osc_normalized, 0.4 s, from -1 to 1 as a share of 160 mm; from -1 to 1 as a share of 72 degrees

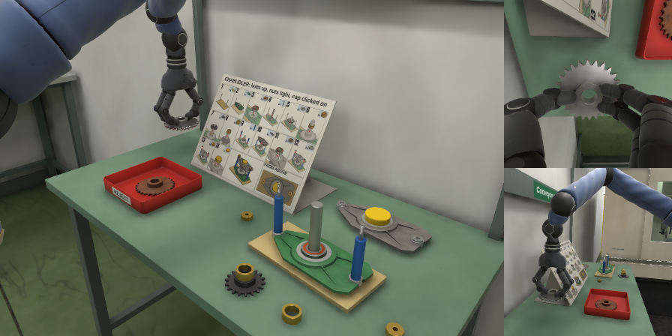R 785 -382 109, 1 0 -100, -73 68 0, 33, tips 0 -29 158, 15 28 161, -15 26 160. Base. Camera -477 -731 562, 90 8 -44, 9 -100 0

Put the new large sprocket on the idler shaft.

[-0.229, -0.162, 0.462, 0.000, 0.000, 0.000, 0.76, 0.000, 0.000, 0.000, 0.000, 0.000, 0.000, 0.000, 0.000, 0.000, 0.000, 0.000, 0.000]
